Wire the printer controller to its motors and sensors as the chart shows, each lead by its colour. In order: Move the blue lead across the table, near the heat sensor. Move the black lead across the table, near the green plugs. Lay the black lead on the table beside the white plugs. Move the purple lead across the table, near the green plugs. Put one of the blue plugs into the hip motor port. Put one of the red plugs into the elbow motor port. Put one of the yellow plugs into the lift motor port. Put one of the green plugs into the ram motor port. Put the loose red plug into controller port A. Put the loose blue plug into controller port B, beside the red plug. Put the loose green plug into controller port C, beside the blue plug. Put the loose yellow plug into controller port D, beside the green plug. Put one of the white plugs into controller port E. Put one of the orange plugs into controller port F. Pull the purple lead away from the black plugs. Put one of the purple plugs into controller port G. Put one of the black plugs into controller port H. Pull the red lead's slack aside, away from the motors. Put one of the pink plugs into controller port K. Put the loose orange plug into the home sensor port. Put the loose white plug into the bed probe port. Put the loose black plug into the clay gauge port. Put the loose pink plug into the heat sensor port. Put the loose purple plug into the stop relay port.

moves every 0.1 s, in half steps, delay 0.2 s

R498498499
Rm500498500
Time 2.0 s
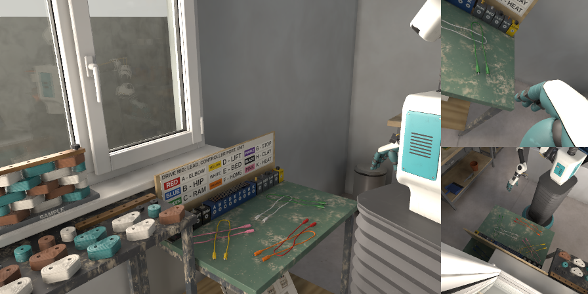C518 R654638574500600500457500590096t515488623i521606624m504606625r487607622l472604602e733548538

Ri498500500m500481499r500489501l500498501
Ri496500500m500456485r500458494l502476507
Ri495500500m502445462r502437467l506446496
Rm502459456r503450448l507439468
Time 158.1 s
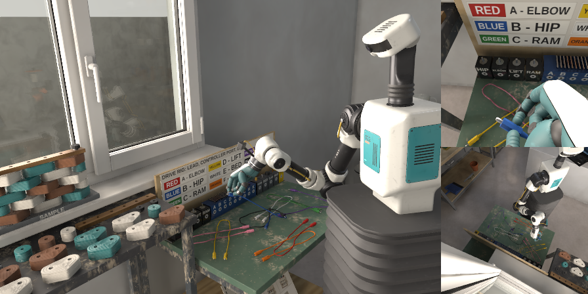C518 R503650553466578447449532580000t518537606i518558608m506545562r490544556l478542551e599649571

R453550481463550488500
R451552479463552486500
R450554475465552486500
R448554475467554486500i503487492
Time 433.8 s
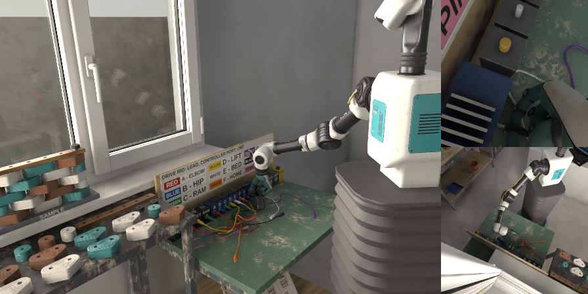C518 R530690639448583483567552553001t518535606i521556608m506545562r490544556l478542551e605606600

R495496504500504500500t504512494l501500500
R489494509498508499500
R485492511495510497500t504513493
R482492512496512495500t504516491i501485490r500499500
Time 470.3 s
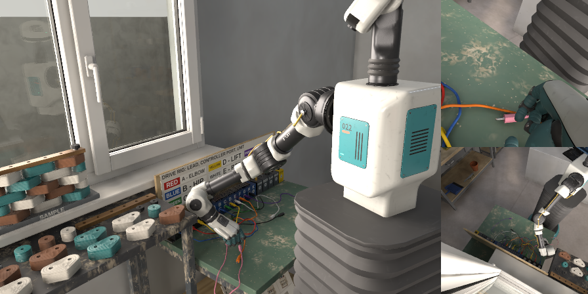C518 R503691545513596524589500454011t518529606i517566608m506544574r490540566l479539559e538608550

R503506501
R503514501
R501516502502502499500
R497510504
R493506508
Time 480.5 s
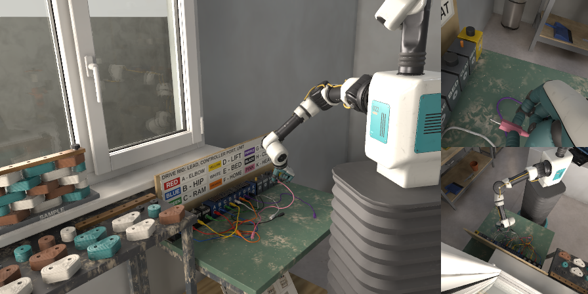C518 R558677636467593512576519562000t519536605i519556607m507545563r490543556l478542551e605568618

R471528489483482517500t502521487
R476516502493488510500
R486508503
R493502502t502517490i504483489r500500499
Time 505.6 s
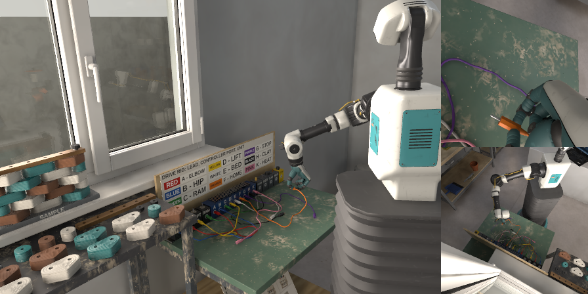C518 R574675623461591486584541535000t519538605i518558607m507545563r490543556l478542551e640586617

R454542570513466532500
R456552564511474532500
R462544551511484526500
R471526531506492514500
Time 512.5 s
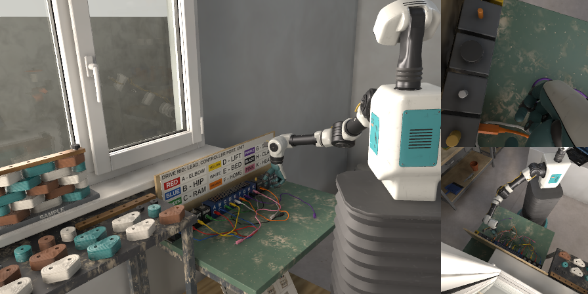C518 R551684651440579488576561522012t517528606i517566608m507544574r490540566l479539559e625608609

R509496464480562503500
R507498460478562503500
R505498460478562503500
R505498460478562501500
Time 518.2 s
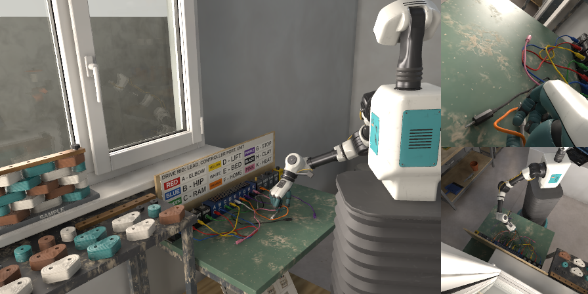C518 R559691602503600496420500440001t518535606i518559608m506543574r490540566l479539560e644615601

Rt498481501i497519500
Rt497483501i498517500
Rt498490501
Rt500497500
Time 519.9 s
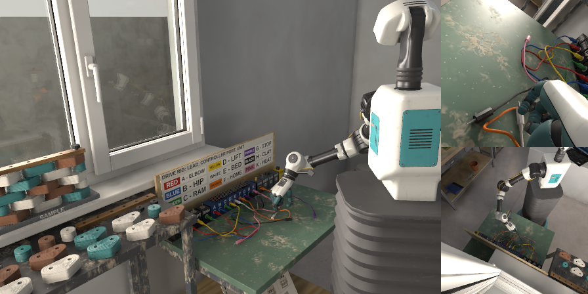C518 R560689603503600496420500440029t516517607i516578608m506543574r490540566l479539560e646612603

hold
hold
hold
R500488498502498502500t501510499i501490500
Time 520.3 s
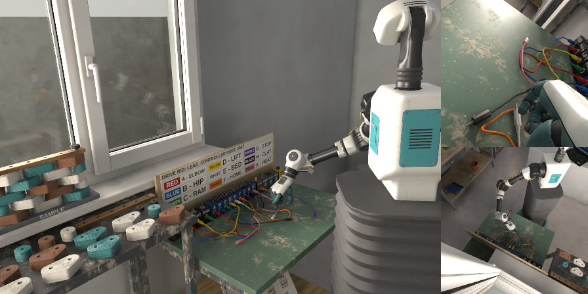C518 R560687603503600496420500440029t516517607i516578608m506543574r490540566l479539560e646611604

R500480498506492504500t500506499i500497499
R500476498514480508500t501511497i502491497m500500498r500500498l500500498
R500478498520468511500t501506500i501495500m500500501r499500500l500499500
R500482496527456515500i500496501m500500501r500500501
R500488496531448517500t500499501i500497502m500500501r500500501l500500501
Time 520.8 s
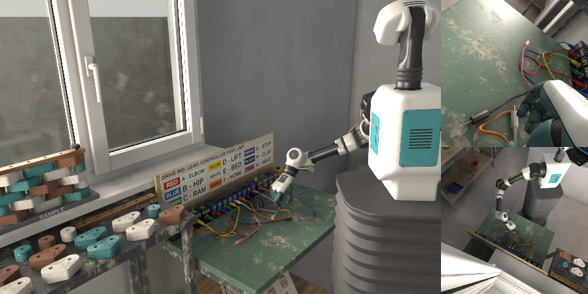C518 R560684603499600502426501433016t517526605i517570606m506543573r490540565l479539559e647607607

R498492496533444519500t500499500
R498494498533444519500t500499499i501496499
R498496498533442519500t501510496i502489495m500500497r500500498l501500498
R498498498533442519500t500501500i499500500m500501500r500500501l501500500
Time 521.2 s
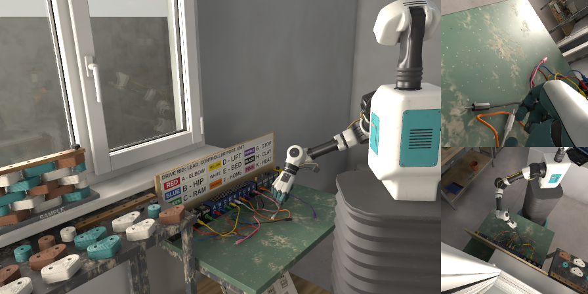C518 R559682603483597520453510412012t517528606i518566608m506543574r490540566l478539560e647604608

R498498498533442519500i499503501m500500501r500500501
R498498498533442517500r500500501l500500501
R500498498533442515500t500498501
R500500500533440515500
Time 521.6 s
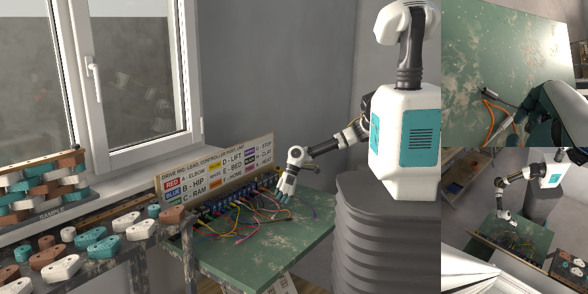C518 R558682604461587530487527404009t517530606i518564607m506544574r490540566l479539559e648602609

R500500500533440515500
R500500502533440515500
R498500502533442515500
R498500502532442513500
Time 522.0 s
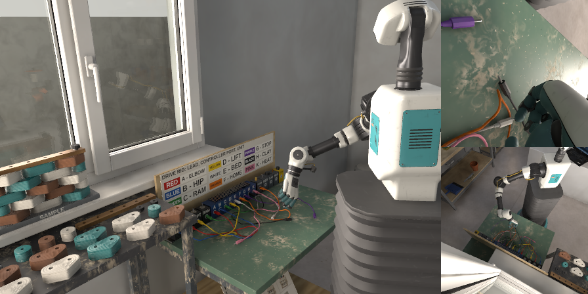C518 R557682604440575527521548415011t517529606i518565607m506543574r490540566l479539560e648600610

R498500502532442513500
R498500502534440513500
R498500504534440511500
R496500504534440511500
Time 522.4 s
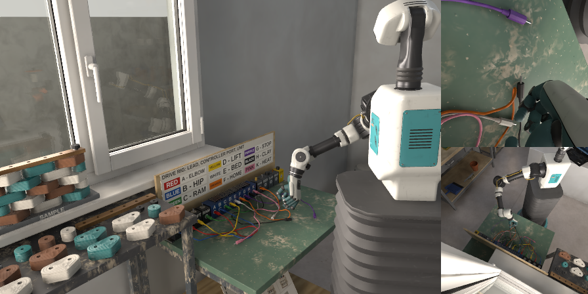C518 R557682604424563515545568442011t517529606i518565607m506543574r490540566l479539560e649599610

R496500504534440511500
R496500502534442509500
R496500502534442509500
R494498504534440509500
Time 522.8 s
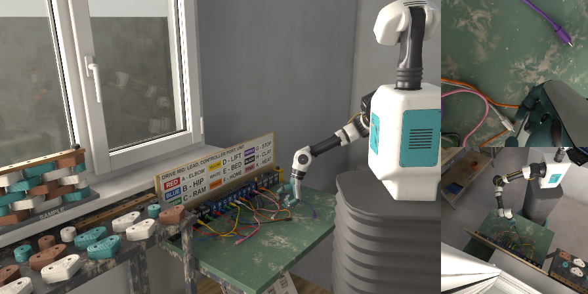C518 R556682605417556496555581481011t517529606i518565607m506543574r490540566l479539560e649598611

R494500504534440509500
R494498502534440507500
R494500502534442507500
R494498502534442507500
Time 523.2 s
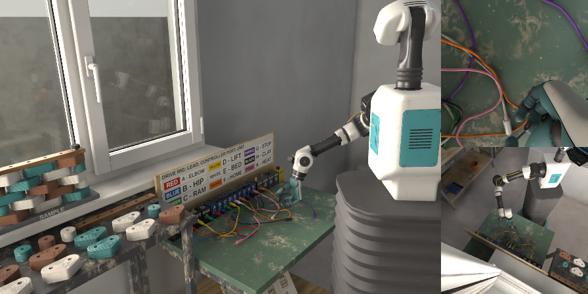C518 R555683605420554475549584523011t517529606i518565607m506543574r490540566l479539560e649597611

R494500502536442507500
R492498500536442505500
R492498500536442505500
R492498500536442505500
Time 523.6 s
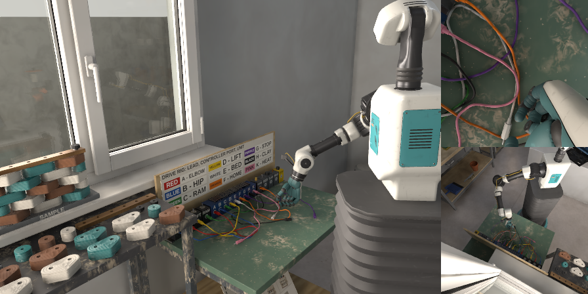C518 R555683605431559458529575559011t517529606i518565607m506543574r490540566l479539560e649597611

R492500500538442505500
R492500498538442505500
R492500496538442505500
R494500496538442505500
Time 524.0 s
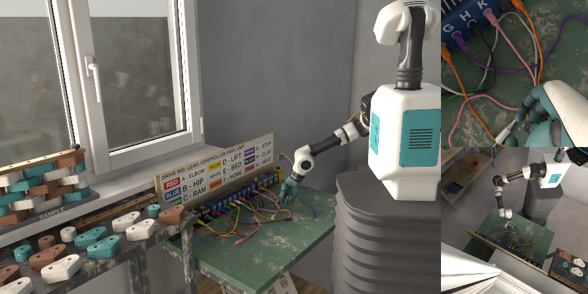C518 R554684605448569450498558582011t517529606i518565607m506543574r490540566l479539560e648598611

R494500494540444505500
R494502494540444505500
R492502492540444505500
R494502492540444503500
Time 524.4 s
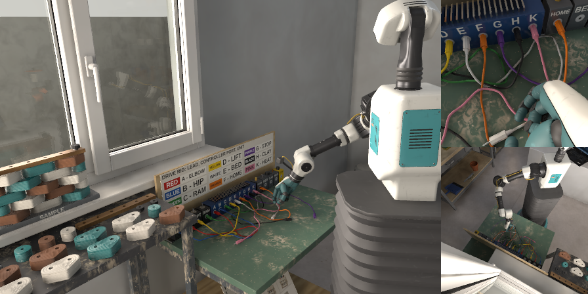C518 R553685605466581453462534586011t517529606i518565607m506543574r490540566l479539560e649600610

R494504490540446503500
R494508490538452503500
R492512490532460503500
R492514488526468501500
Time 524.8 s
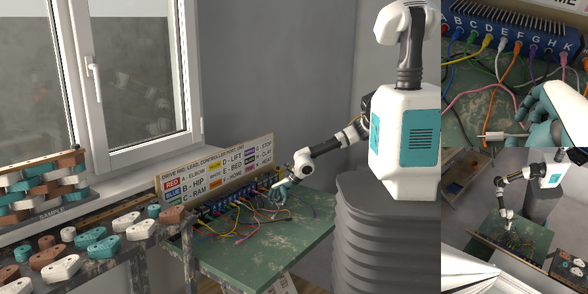C518 R552687604480592466431511572011t517529606i518565607m506543574r490540566l479539560e649603608

R494514490516482501500
R496512490508490502500
R498508494
hold
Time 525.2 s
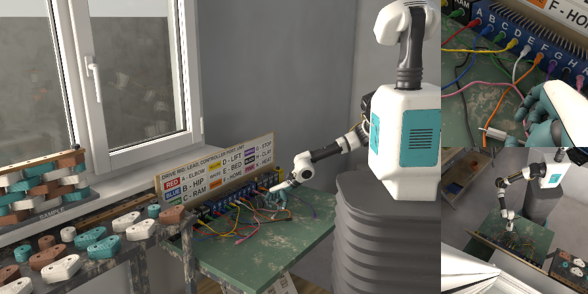C518 R551690603484596477419500558011t517529606i518565607m506543574r490540566l479539560e650608605

hold
hold
R498506494500496500500
R496514490500492500500
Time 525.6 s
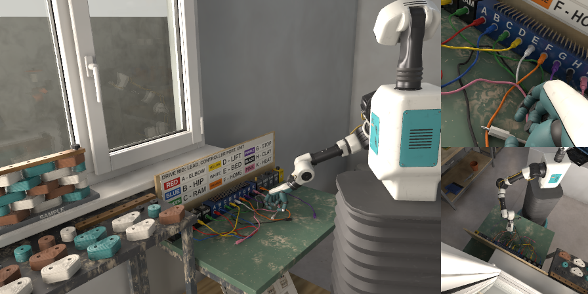C518 R551691603484596477418500557011t517529606i518565607m506543574r490540566l479539560e650609604

R494524488500490500500
R494526490500490500500
R496526492500492500500
R498518494
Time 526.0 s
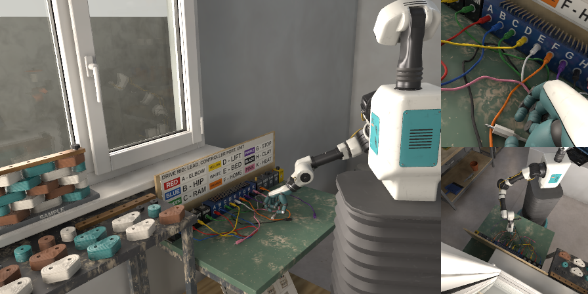C518 R550695601485596476415500553011t517529606i518565607m506543574r490540566l479539560e649615599

hold
R500500496
hold
hold
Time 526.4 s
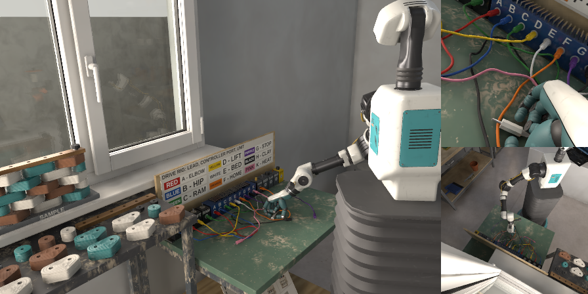C518 R550699601486596476414500551011t517529606i518565607m506543574r490540566l479539560e649618597

R498498498t500505500i500496500
R498500498
R500500498i500495500
Ri501495500
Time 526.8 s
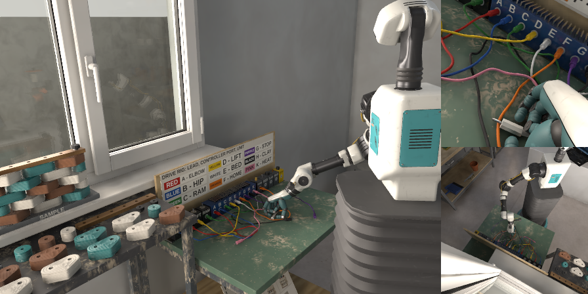C518 R550699601486596476414500551008t517531606i518563608m506543574r490540566l479539560e649618597

Ri501495500
Rt500498500i501495500
Rt500507497i501492496m500500499r500500499l500500499
Rt502517491i503484490m500500497r500500497l500500497
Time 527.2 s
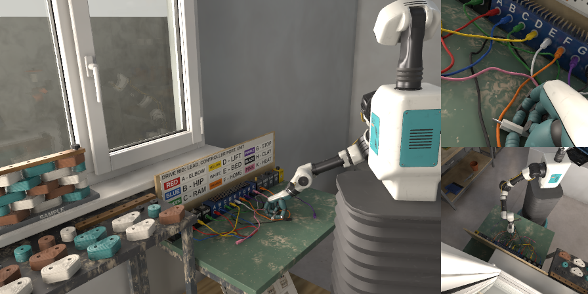C518 R550699601486596476414500551003t518533606i519558608m506543574r490540566l479539560e649618597

R500498498t503524485i505479484l501500497
R500492498t503519489i504483489m500500497r500500497l501501497
R500484500t502515492i503487492m500500497r500500497l501501497
R502474504498504498500t501510495i502490495m500500497r500500497
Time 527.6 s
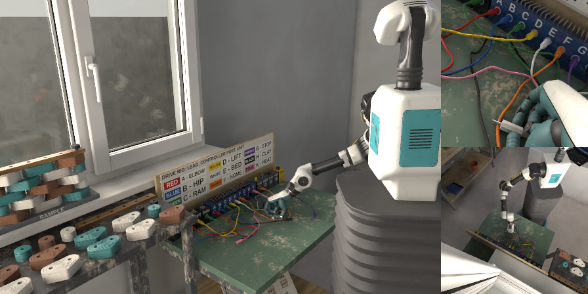C518 R550699601486596476414500551000t518535605i519556607m506543572r490540563l479539557e649618597

R504464510494510494500m500500497r500500497l500500498
R511462524488522490500m500500497r500500497l500500498
R515468537482536487500
R522476549477548483500m500500497r500501498l500501498
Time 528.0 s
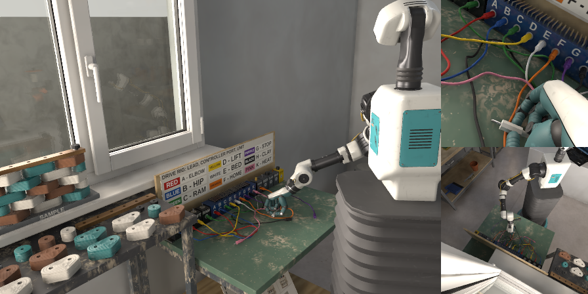C518 R550694602487596474416503555000t518535606i519556608m506543568r490540560l479540554e649612602

R524484551475554483500
R526488551477556485500
R528492549481558485500t501511495i502489494m500501498r499501499l500501499
R528490549485558484500
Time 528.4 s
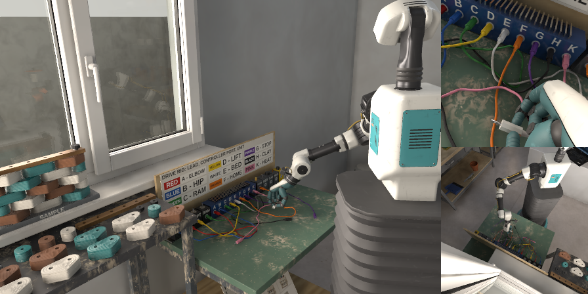C518 R555690612486592464439521577000t518535606i519556608m506543565r490541558l479541552e647603609

R528490549488558486500
R528490551488560488500m500501499r500501499
R530488551490560490500
R530486553494562490500
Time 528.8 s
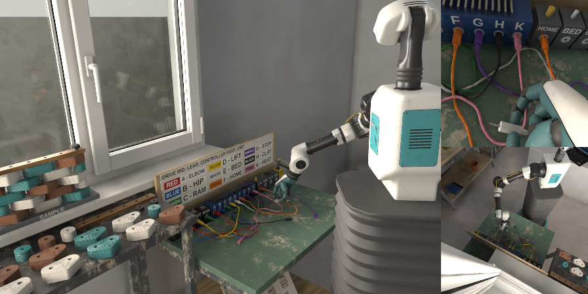C518 R560689622479590461476534591000t517535606i522556608m506544563r490541557l478542551e645597612

R530484553498562492500r500501499
R528482553500562494500t503514492i499487492
R528480551502560496500i499488493
R524480547502560500500t502512494i499489494
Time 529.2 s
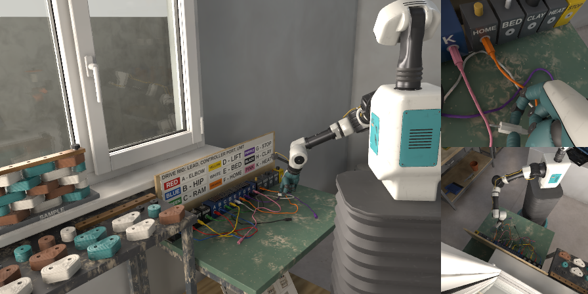C518 R566687633469589468518539591001t517535606i522556608m506545562r490543556l478542551e644592615

R520482543504558502500
R511488540504552504500t501511494i502489493
R501494538504542504500
R493500532502528504500
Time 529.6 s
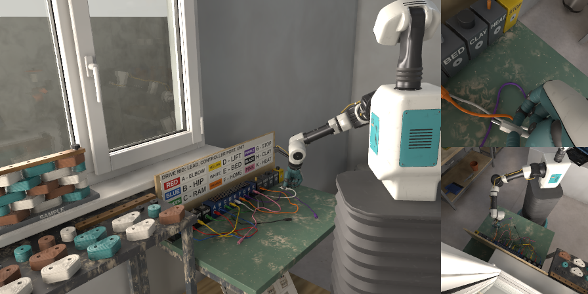C518 R570684643459590484552537577001t517535606i518556608m506545562r490543556l478542551e642590616

R489502520500514502500
R490502508
hold
R500498498502500500500
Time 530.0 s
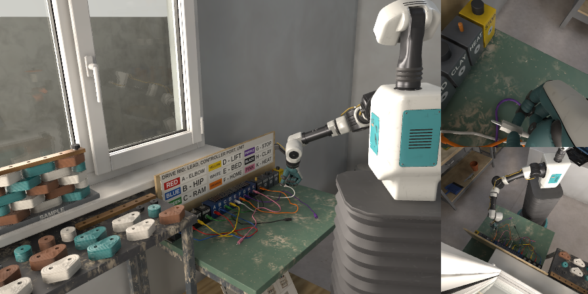C518 R568684650455589492564538567001t517535606i519556608m506545562r490543556l478542551e641595614

R500496498
hold
Rt500511495i502488493
hold
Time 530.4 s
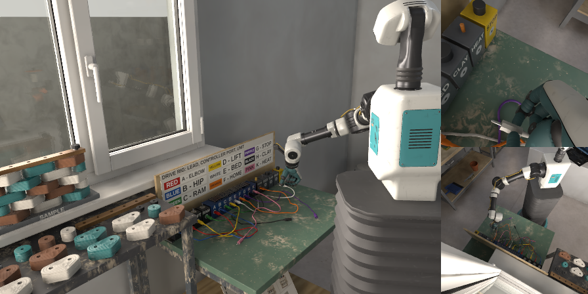C518 R568684650455589493564538567001t517535606i519556608m506545562r490543556l478542551e641596614

hold
Ri498491494
hold
Rt503508496i496494496
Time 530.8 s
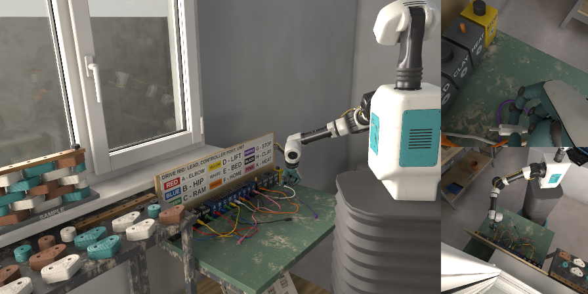C518 R568684650455589493564538567000t514535606i524555608m506545562r490543556l478542551e641596614

Rt503506497i496495497
Rt503505498i497496498
Rt502504498i500495497
Rm500500501
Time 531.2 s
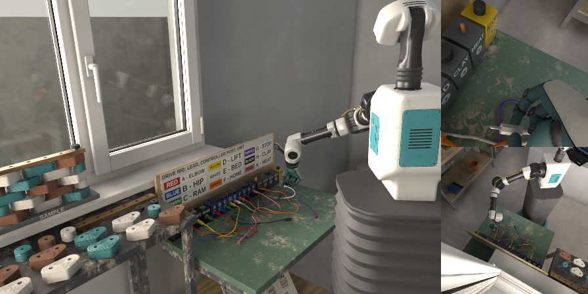C518 R568684650455589493564538567001t516535606i519556608m506545562r490543556l478542551e641596614

Ri501495497r500500501l500500501
Rt500503499m500499502
Ri501496498m500499502r500500502l501499502
Rm500499502r500499502
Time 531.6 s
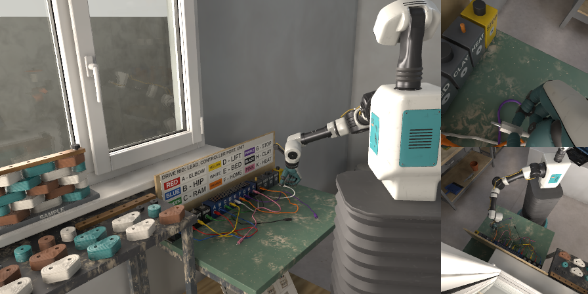C518 R568684650455589493564538567002t516534606i518557608m506545563r490543556l478542551e641596614

Rm500500502
Rm500500502r500499501l500500501
Rr500500501
Rl500500501
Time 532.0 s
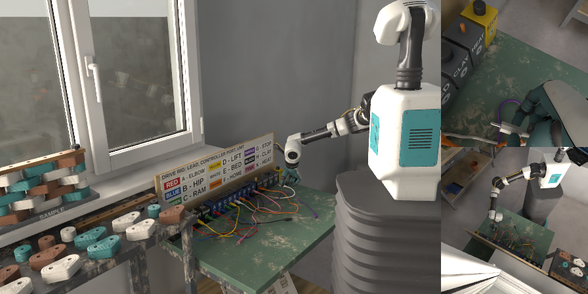C518 R568684650455589493564538567002t516534607i519557608m506544566r490541559l479541553e641596614

Rm500500501r500500501
R492496504498504498500
R484498515496508496500
R473502525494510494500
R465506531494512492500
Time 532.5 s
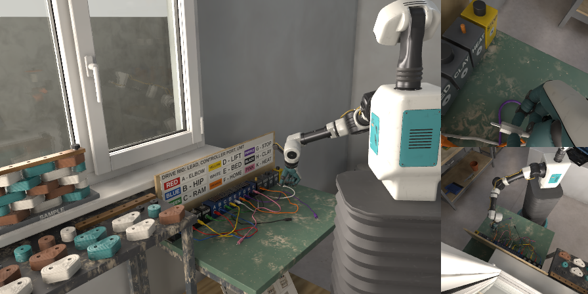C518 R567684651456589493566538565002t516534607i519557608m506544567r490542560l478541554e639598613

R463512529494514490500
R465518527494512492500
R471520521496508494500t501504498
R477518519
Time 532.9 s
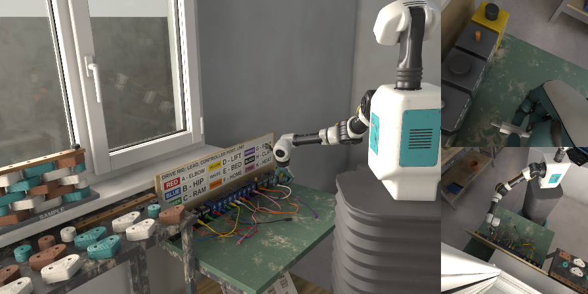C518 R560687658460591491573537557002t516534607i519557608m506544567r490542560l478541554e627608608

R488510510
R496502504
hold
hold
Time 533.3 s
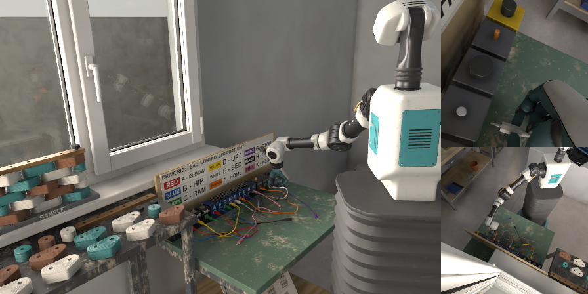C518 R557690660461592491574537556002t516534607i519557608m506544567r490542560l478541554e619611606

hold
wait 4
R498496500510500510500
R496496502517500515500
R496496504514500514500
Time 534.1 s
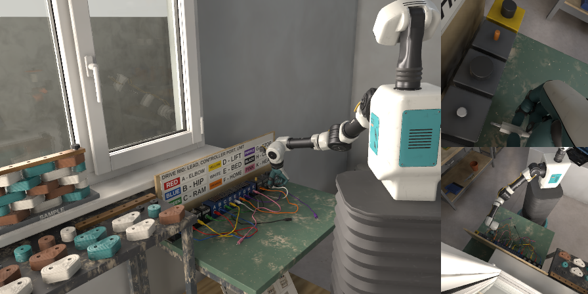C518 R557690660461592492574537556002t516534607i519557608m506544567r490542560l478541554e621611606

R494496504
R492496504
R490498504
hold
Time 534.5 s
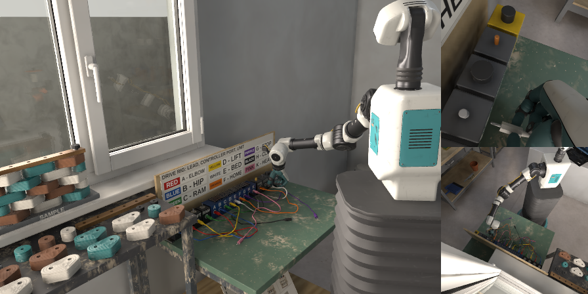C518 R555690662454589499571538559002t516534607i519557608m506544567r490542560l478541554e623611607

hold
hold
R494494504500504500500m500500501r500500501l501499501
R488494508498508498500t501508496i501492495
